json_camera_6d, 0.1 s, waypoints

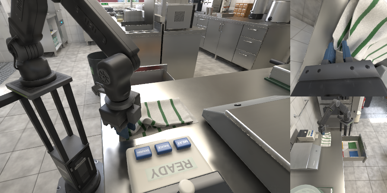R -54 91 421, 5 79 62, 51 -55 66, 22. Camera 1211, 0 -84 -55
{"arm": {"position": [-0.054, 0.091, 0.421], "rotation": [-0.859, -0.282, 0.427, 0.510, -0.550, 0.662], "gripper": 0.022}}

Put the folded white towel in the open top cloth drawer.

{"arm": {"position": [-0.067, 0.102, 0.403], "rotation": [-0.859, -0.284, 0.425, 0.511, -0.514, 0.689], "gripper": 0.022}}
